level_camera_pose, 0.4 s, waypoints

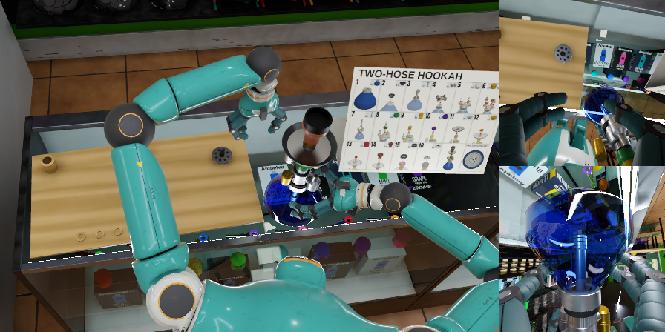R 212 1106 635, -86 42 29, -30 2 -95, 94, tips 0 -56 145, 12 61 147, -12 48 146. L 85 989 725, 1 100 0, 97 -1 25, 52, tips 0 41 141, 12 -27 131, -12 -29 131. Base. Camera 1190, 6 84 54, 100 -7 0
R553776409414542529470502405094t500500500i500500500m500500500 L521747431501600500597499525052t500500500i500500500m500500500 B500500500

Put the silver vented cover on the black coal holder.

R552778409414543528470501405079t500507501i500496501m500495500 L509769440500600501598500481029t500485489i500509500m500510499 B499500500
